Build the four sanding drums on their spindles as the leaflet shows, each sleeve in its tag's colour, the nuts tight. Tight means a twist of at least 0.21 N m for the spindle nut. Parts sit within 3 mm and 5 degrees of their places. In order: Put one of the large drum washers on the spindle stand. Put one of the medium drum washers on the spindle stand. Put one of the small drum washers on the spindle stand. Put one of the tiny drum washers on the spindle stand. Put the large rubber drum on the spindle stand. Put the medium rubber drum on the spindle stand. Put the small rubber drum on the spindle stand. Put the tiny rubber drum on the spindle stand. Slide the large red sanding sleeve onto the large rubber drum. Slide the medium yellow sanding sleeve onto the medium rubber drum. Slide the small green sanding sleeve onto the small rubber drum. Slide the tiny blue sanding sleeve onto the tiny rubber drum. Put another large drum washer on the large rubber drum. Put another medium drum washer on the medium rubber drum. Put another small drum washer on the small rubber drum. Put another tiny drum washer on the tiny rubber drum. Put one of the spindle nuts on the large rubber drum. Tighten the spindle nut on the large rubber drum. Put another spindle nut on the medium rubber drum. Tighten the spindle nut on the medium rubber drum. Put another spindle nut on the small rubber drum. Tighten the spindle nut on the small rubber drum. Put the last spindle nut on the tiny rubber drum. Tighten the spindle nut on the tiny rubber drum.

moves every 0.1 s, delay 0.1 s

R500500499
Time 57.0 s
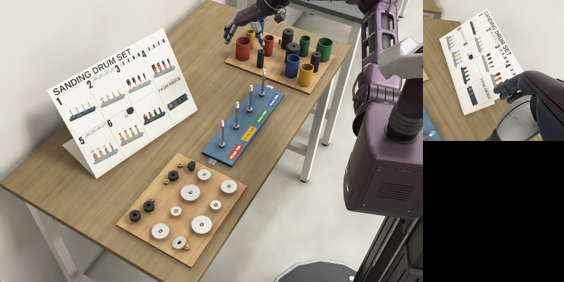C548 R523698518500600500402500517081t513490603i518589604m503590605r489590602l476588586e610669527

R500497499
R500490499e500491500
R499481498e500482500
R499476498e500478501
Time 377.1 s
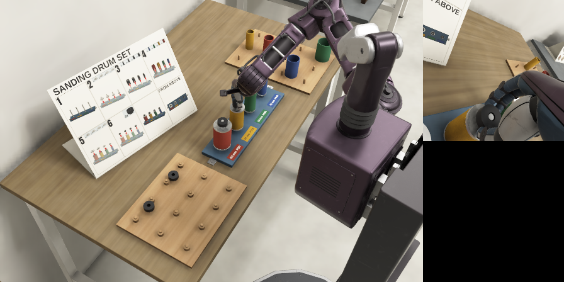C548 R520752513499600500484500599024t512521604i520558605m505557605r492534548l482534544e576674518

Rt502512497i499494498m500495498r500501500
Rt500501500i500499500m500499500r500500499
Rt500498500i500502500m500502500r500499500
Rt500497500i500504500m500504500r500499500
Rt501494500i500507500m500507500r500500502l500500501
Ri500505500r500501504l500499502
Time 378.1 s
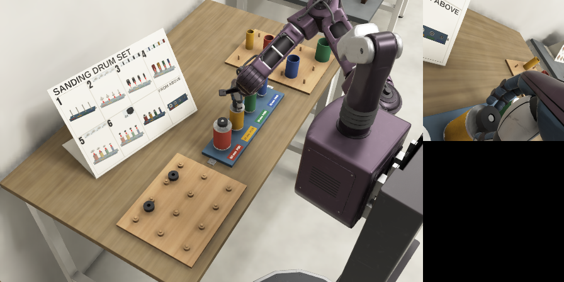C548 R520751513500600500485500599039t513514604i520564605m505565605r492534552l482533547e575674518

R501499498500455500500l500500501e543505508
R502499498500448500500l500500501e557522510
R501500499500447500500r499500502l501500501e558531507
R500500500500448501500l501500502e549523502
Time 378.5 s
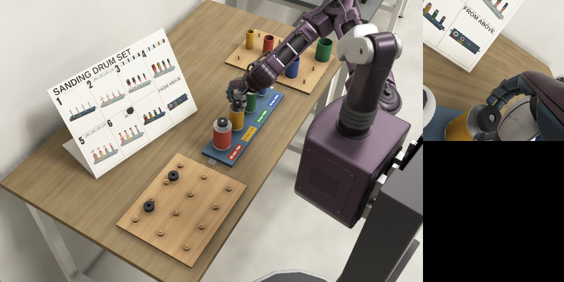C548 R520752513501600499438501578039t513514604i520564605m506565605r492534553l482533548e589676520

R500500499500451501500e535512499
R500499499500457501500r500500501l500500501
R500499499500462500500
R499499500500465500500e499491499
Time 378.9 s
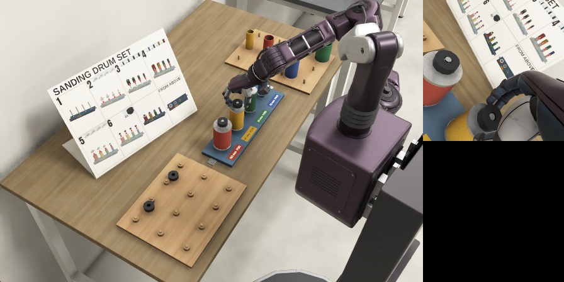C548 R520752513501600500402501522039t513513604i520564605m506565605r491534555l482533550e603681521

R498499500500466501500e500506501
R499499500500467501500
R501500499499465500500
R500500498499458500500
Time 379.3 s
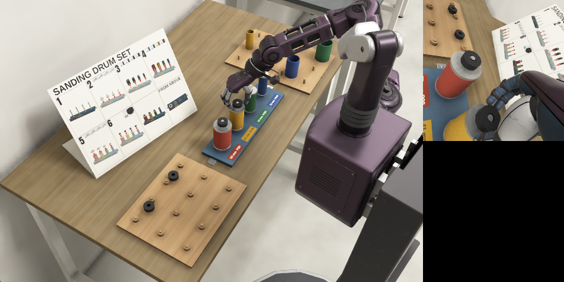C548 R520751514501600501403501474039t513513604i520564605m506565605r492534555l482533550e603682521

R499499498500451500500
R499499498500448501500
R499500498500446501500
R500500498500446500500e455504497
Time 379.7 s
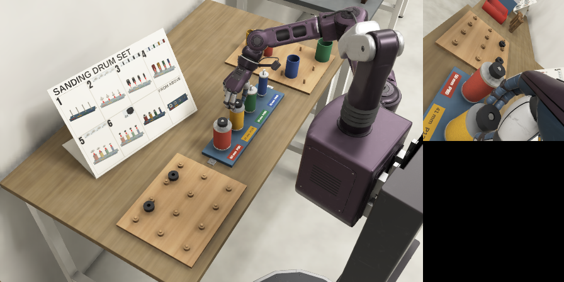C548 R520751514500600500437501422039t513513604i520564605m506565605r492534555l482533550e594689522

R500500498500451499500e454493495
R499499499500470499500
hold
R502499499501498500500
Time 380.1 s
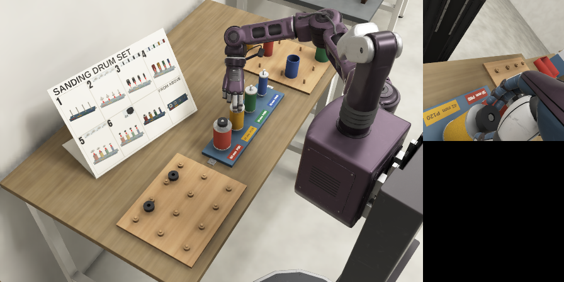C548 R520752513500600499495499400039t513513604i520564605m506565605r492534555l482533550e578689520

hold
hold
R499500499t500501500i500499500m500499500
Rt500505500i500495500m500495500
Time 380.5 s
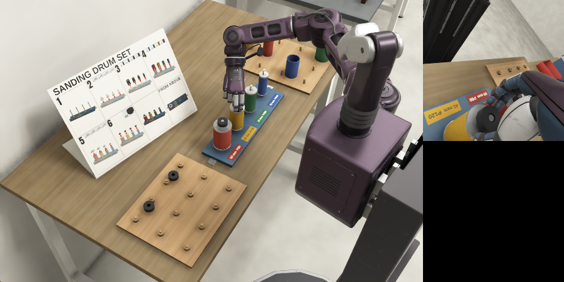C548 R520751513500600499497499400039t513513604i520564605m506565605r492534555l482533550e578689520

hold
Rt500505500i500495500m500495500
Rt500504500i500495500m500495500
Rt500504500
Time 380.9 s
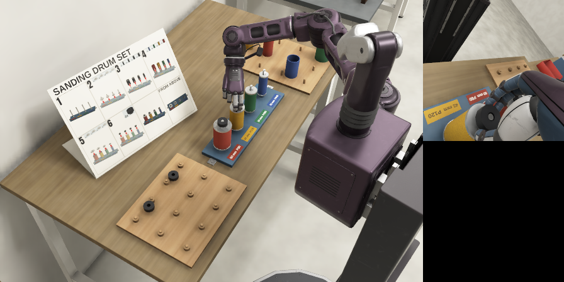C548 R520752513500600499497499400030t513518604i520560605m506560605r492534555l482533550e578689520

Rt500504499i499498499m500498499
Rt501512497i499495498m499495498r500500498l500500498
Rt502520494i498491497m499492496l501500498
R500499499500513500500i499490498m499491497r500500497
R500499498501533500500t502520495i499489498m500490497l501500498
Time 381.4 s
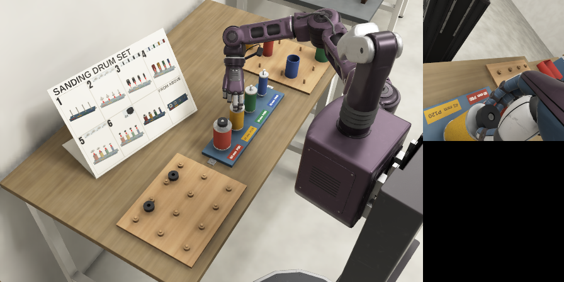C548 R520752513500600500497500400025t513520604i520558605m505558605r492534554l482533549e578689520

R501499498501547500500t502519495r500500498
R501499499500551500500r500500498l500500498
R500500499500553500500t503520494r500500498l500500498
R500500499500553500500e531476498
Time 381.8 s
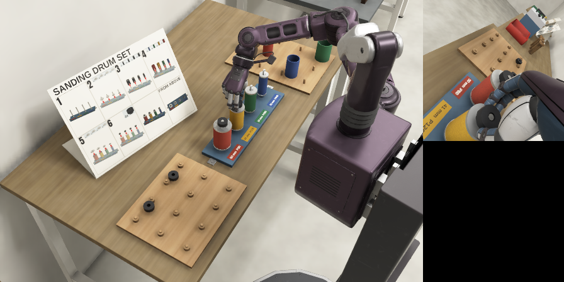C548 R520752513501600500445501417025t511521604i520558605m505558605r492534552l483533547e591688522

R500500499500547501500r500500498l500501498
R500500499500536501500e508470496
R500500499500528500500
R500500499500526500500r500501498l500501499e496476496
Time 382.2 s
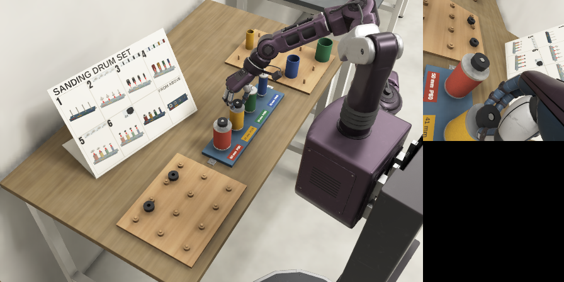C548 R520752513500600500406500466025t512520604i521558605m505557605r492534550l482533545e600678521

R500500498500526499500e503493499
R500500497500528499500e511513502
R500500498500530500500e513527503
R500500499500533500500t505520494r500501499l500501499e510530503
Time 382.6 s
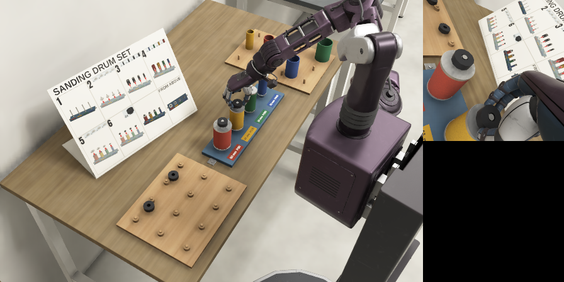C548 R520752513501600500400501502025t511521604i520558605m505558605r492535548l482534544e600675520

R500500499501540500500
R500500499501548500500
R500500499501552500500e469505502
R499500498500553500500e456495500
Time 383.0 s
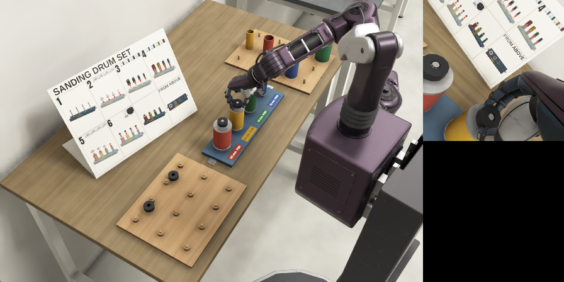C548 R520752513500600500415500553025t512521604i521558605m505558605r492536547l482535543e600684521

R499500498500553499500e444481495
R499500498500550499500e441469489
R500499499501533499500t506520494i498489497e457473488
R500499499501515499500
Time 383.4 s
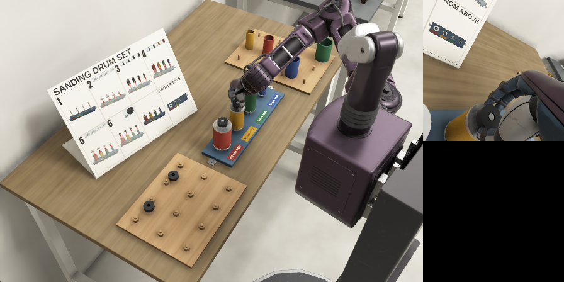C548 R520752513499600499471501596025t511521604i520558605m505558605r492536547l482535543e581677520

hold
hold
hold
Rt501510498i499494499m500496499
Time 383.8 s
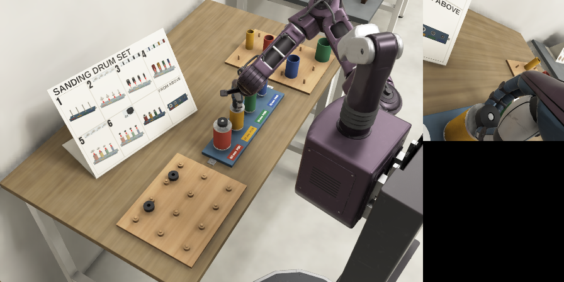C548 R520752513500600500483500599025t514520604i520558605m505557605r492536547l482535543e576674518

Rt499500500i500499500m500501500
Rt500498500i500502500m500502500
Rt500496500i500504500m500504500
Rt500494500i500507500m500507500r500500501l500500501
Rr500497503l501498504
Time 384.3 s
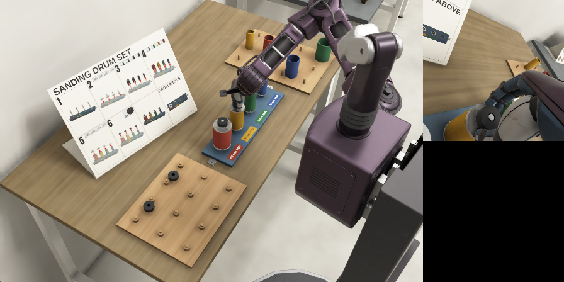C548 R520752513500600500483500599031t513517605i520561606m505560605r492536547l482535543e576674518

Rt500497500i500503500m500503500r500499505l500499503
Rt499500500r500499503l500498504
R500500499500489500500t500501500r500500502l500500503e508494501
R500500499500470500500r500501503
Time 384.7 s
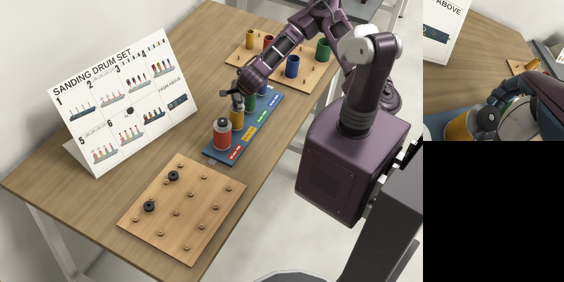C548 R520752513500600500483500598039t513513605i520565606m505565605r492534551l482533547e576674518

R500499498500454500500i500499500r500500503e545507509
R501499498500449500500l500500501e557524510
R501500499500447500500r500500502e560531507
R501500500500447501500e548523501
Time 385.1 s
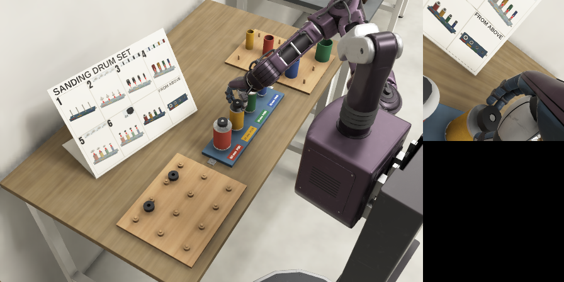C548 R520752513501600500429501571038t513514605i520565606m505565605r492534554l482534549e590677521

R500499500500450501500r500500501l501499501e532510498
R499499499500457501500
R499499499499462501500
R499498500499465501500e501495500
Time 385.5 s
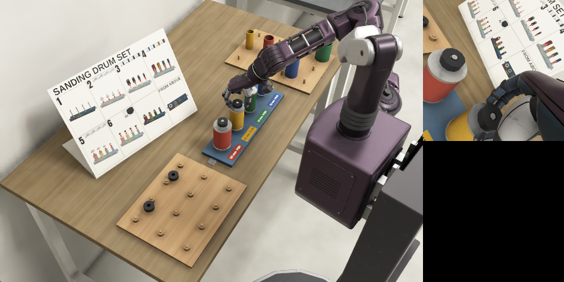C548 R520752513501600500401501512038t513514605i520565606m505565605r492534555l482533550e603682521

R499499500500467501500e500508501
R500500499500467500500
R500500499500463500500
R499499498500456500500
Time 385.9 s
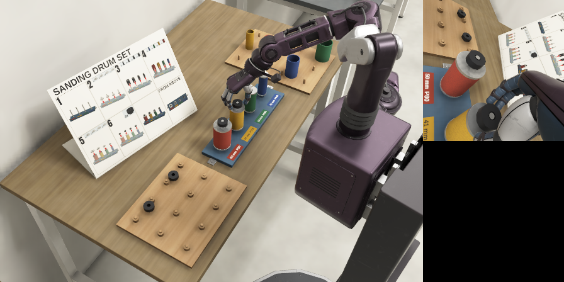C548 R520752514501600500406501466038t513514605i520565606m505565605r492534555l482533550e603683521

R499500498500450501500
R499499498500448501500e465512501
R500499498500448500500
R500500498500447500500e453499497
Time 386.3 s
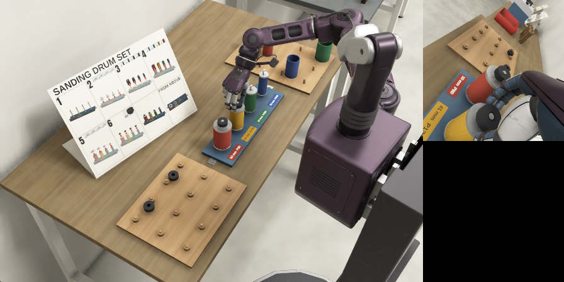C548 R520752514500600500448500414038t513514605i520565606m505565605r492534556l482533550e593689522

R500500498500456500500e458494496
R499499499500475500500
R501499499501492499500
hold
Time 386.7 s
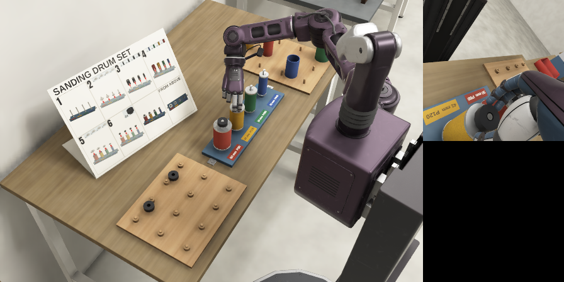C548 R520752513500600499495499400038t513514605i520565606m505565605r492534556l482533550e578689520

hold
Rt500505500i500494500m500495500
hold
Rt500505500i500493500m500495500
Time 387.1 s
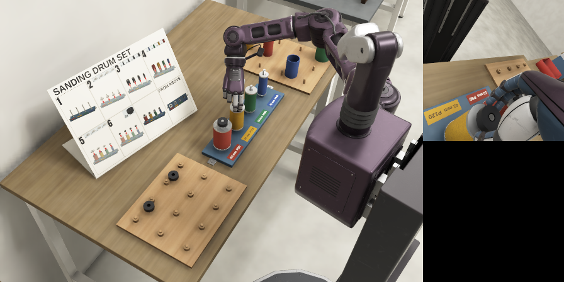C548 R520752513500600500495500400034t513516605i520562606m505562605r492534556l482533550e578688520

Rt500505500i500495500m500495500
Rt500502500i500498500
Rt500507499i499495499m500497499r500500499
Rt501515496i499491497m500494497r500500497l500500498
Rt502521493i498488496m500491496
R500500499500502500500
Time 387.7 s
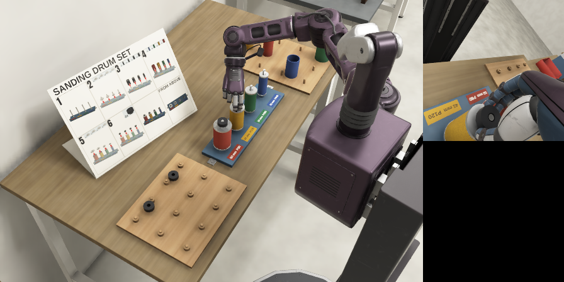C548 R520752513500600500495500400026t513520605i520558606m505559605r492534555l482533550e578688520

R500499499500518500500t502521493i498487496m500489496r500500498l501500498
R500499499501537500500r500500498
R500499499501549500500r500500498l501500498
R500499499500552500500
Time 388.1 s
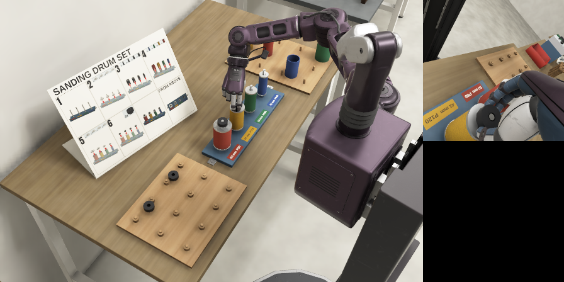C548 R520752513501600500471500404025t513521604i520557605m506558605r492534552l483533547e584688521

R500499499500552501500r500500498l500500498e535481499
R500499499500551501500
R500499499500543501500
R500499499500534500500r499501498l500501499
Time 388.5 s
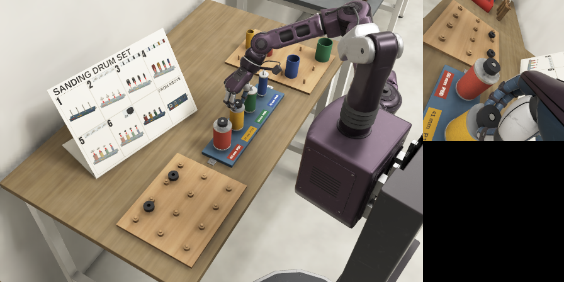C548 R520752513501600500415501447024t512521604i520557605m506558605r492534550l483533545e598682521

R500500500500528500500
R500500499500527500500e497480497
R500500498500528500500e506500500
R500500498500530500500r500501499l500501499e512520502
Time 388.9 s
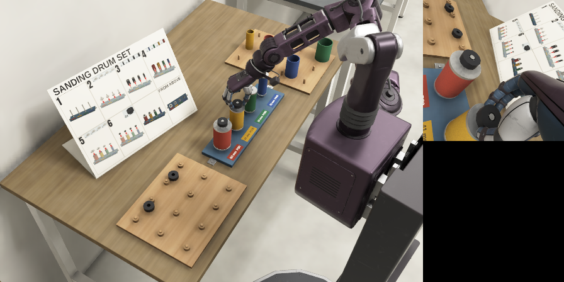C548 R520752513500600500401500488024t513521604i520557605m506558605r492534548l482534544e599674520

R500499499500532500500e514529503
R500499500500537500500
R500500500500545500500
R500500499501550500500
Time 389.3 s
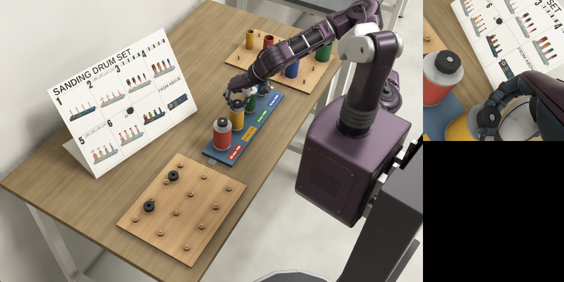C548 R520752513500600499405501531024t512520604i520557605m506558605r492535547l482535543e603682521

R500500499501553500500e462503501
R500500499500552499500t504521494i498488497r500501499e451486498
R500500498500552499500e441470492
R500499499501540499500e450468489
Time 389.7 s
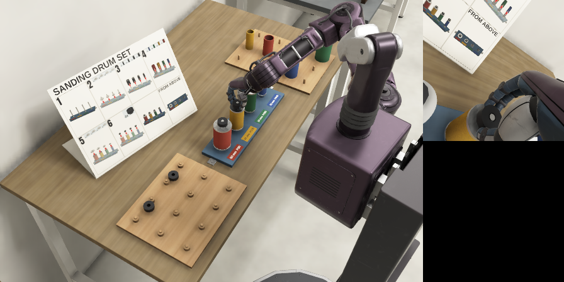C548 R520752513500600499448500585024t512520604i520557605m506558605r492535547l482535543e589683521

R500499499501521499500
R501499499
hold
hold
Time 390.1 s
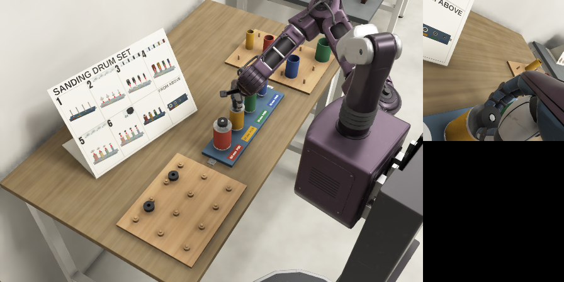C548 R520752513500600500482500598025t512520604i520556606m506558605r492536547l482535543e577675519

Rt503516496i499492498m499493498
Rt501505499i500498499m500498499
Rt500499500i500501500m500501500
Rt500497500i500503500m501503500
Rt500495500i499506500m500505500
Rt500494500i499508500m500507500r500499501l500498502
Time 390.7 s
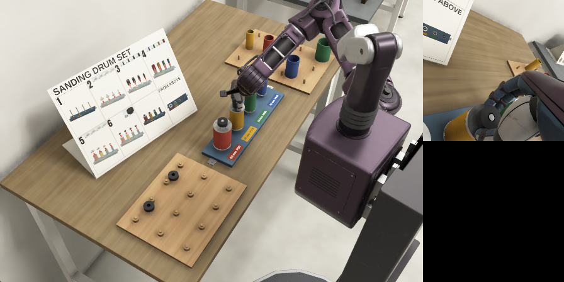C548 R520752513500600500482500598029t513518604i520558606m506559605r492536547l482535543e576675518

Rt500496500i500506500m500504500r500498505l500498504
Rt500499500i500502500r500499504
R500500499500495500500r500499506e503495500
R500500499500475500500l501500501e518491502
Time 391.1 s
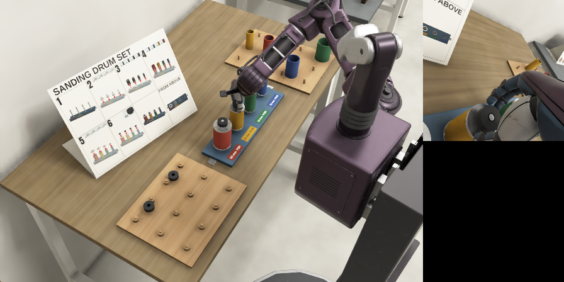C548 R520752513500600500482500598040t513513604i520565606m506565605r492534550l482533546e576675518

R500499499500455500500r500499504l501500501e541499507
R501499498499444500500r500500502l500500501e558518509
R502499498500442501500l500500501e561528506
R501500500500444501500l500500501e551523502
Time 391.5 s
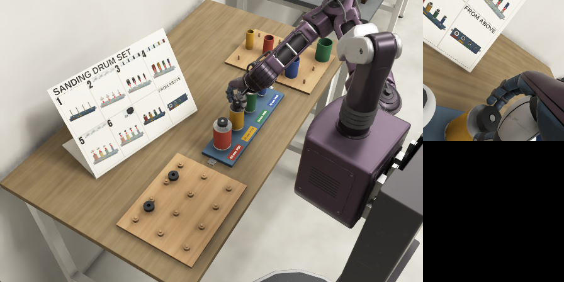C548 R520752513501600499436502577039t513514604i520565606m506565605r492534555l482533548e589676520

R500499499500447501500l500500501
R499499499500455501500l500500502
R499498499500463501500
R499498500500468501500e497492499
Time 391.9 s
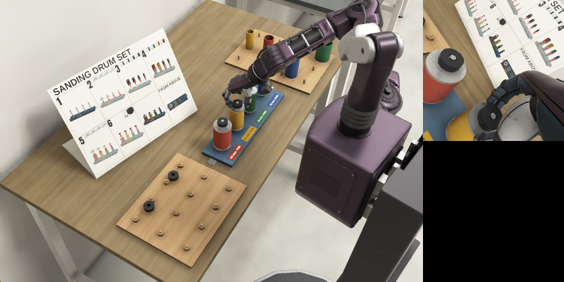C548 R520752513501600500401501515039t513514604i520565606m506565605r492534555l482533549e602679521

R499499501500470501500e500509501
R499500500500466500500
R500500499499463500500
R500499498499460501500
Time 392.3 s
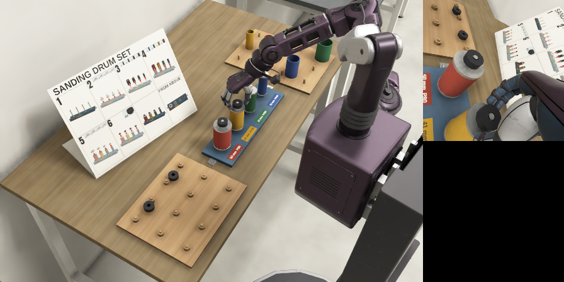C548 R520752514501600501404501470039t513514604i520565606m506565605r492534555l482533550e601681521

R500499498500453501500
R499499498500446500500e464513501
R499500498500442500500
R499500498500444500500e452503496
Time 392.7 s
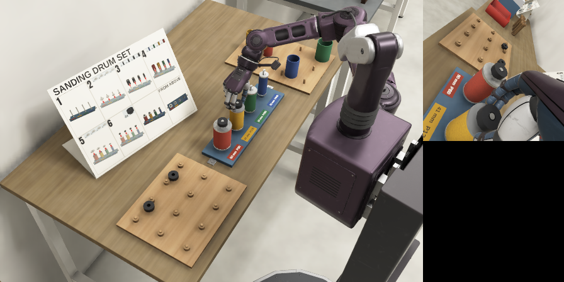C548 R520752514500600500441500419039t513514604i520565606m506565605r492534555l482533550e593688522

R499500498500464500500
hold
R502499499501497499500
hold
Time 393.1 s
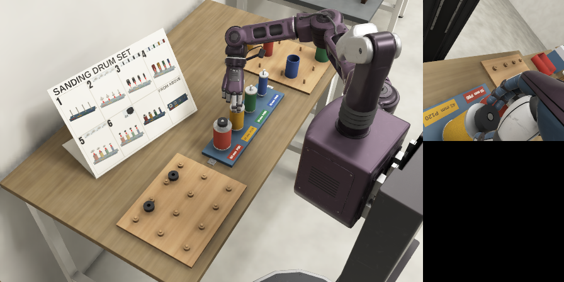C548 R519752513500600499489499401039t513514604i520565606m506565605r492534555l482533550e580689520

hold
hold
hold
Rt500506500i500493500m499494500
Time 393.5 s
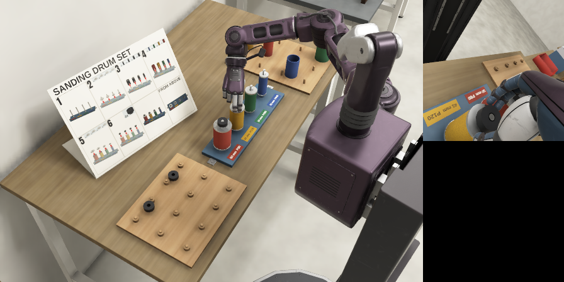C548 R520752513500600500490500401039t513514604i520565606m506565605r492534555l482533550e580689520

Rt500512500i500488500m500488500
Rt500505500i500495500m500496500
Rt500509498i500496499m500497499r500500499l500500499
R500500499t502521493i499491496m499492496r500500498l501500498
Rt504532487i498484495m499486494
